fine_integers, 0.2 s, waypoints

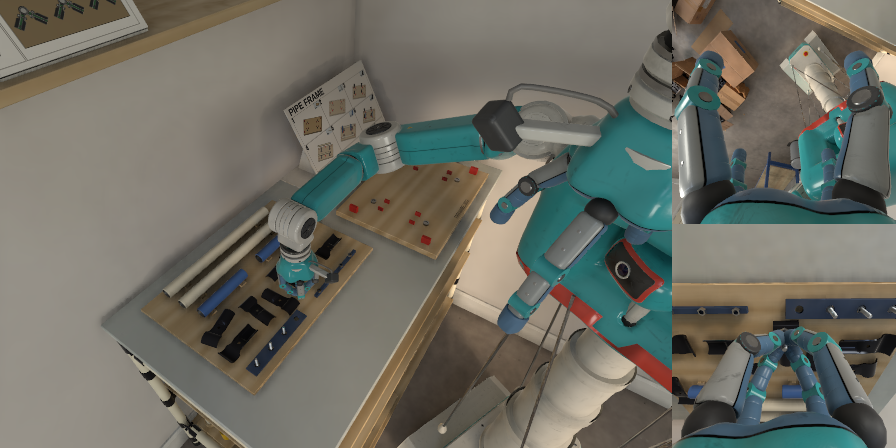R 450 -444 897, 0 0 -100, 93 -36 0, 1, tips 0 -7 123, 7 0 123, 0 8 124, -8 0 123. L 418 -16 1392, 0 0 -100, 0 -100 0, 126, tips 0 73 123, 73 0 123, 0 -73 123, -73 0 123. Base. Camera 665 43 1616, -38 -60 -70, -85 53 0
44956,-44389,89695,25929,17714,-30,140,0,-651,12332,722,0,12294,0,829,12350,-796,0,12318,41839,-1623,139247,-31398,6,67,12610,0,7271,12312,7281,0,12308,0,-7279,12309,-7280,0,12308,0,0,0

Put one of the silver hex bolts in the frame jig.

33455,-50416,90573,25974,17697,-33,0,0,-142,12070,199,0,12007,0,87,11986,-184,0,11995,41866,-1578,139223,-31422,8,1,12610,0,7273,12311,7281,0,12307,0,-7280,12308,-7280,0,12308,5,7,-12
